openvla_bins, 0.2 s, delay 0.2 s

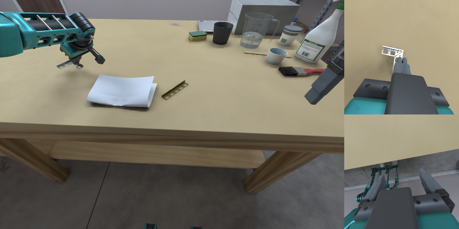R 355 -37 311, 0 67 75, 100 4 -4, 94. L -412 -231 615, -61 21 76, 50 -65 57, 2. Camera 358, 0 -67 -75

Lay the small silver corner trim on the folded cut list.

128 128 128 128 128 128 255 164 137 106 128 113 111 0
